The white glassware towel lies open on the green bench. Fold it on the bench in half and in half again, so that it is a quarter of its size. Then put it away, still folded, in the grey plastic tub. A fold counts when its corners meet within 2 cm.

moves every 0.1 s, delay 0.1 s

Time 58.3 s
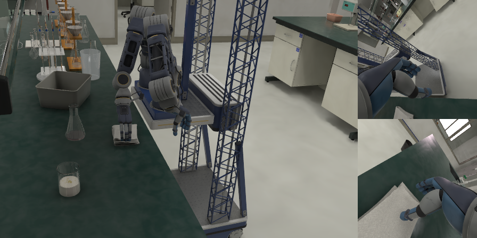C527 R463686576499600504523504403071t513498605i517581605m504581605r489581602e471585658 L516661544500600500437500422050t513492604i518430606m503429605r489429602e488582599

R500490501511500503500
R500493501506501502500
hold
hold
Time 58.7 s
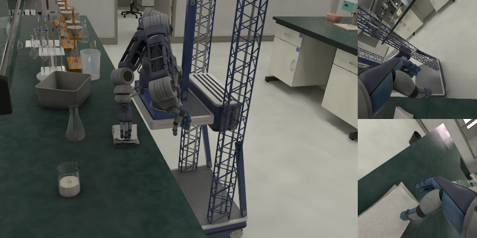C527 R463682576495598520522521405070t513498604i517581606m504581605r489581602e481588655 L516661544500600500437500422050t513492604i518430606m503429605r489429602e488582599

hold
Rt500505500i500496500m500495500r500495500
hold
Ri500496500
Rt500504500i500499500
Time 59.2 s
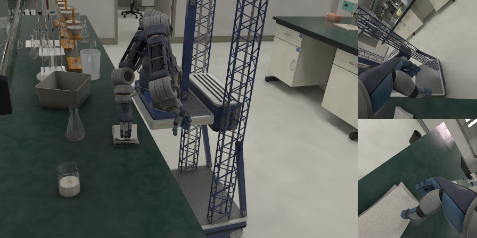C527 R463682576495598520522521405063t513502604i517578606m504577605r489577602e482588655 L516661544500600500437500422050t513492604i518430606m503429605r489429602e488582599

Rt500505500i500498500m500498500
Rt500499500i500499500m499500500
Rt500498500 L510499500500498500500
L524499497500495500500
R501506502 L537499495500493500500
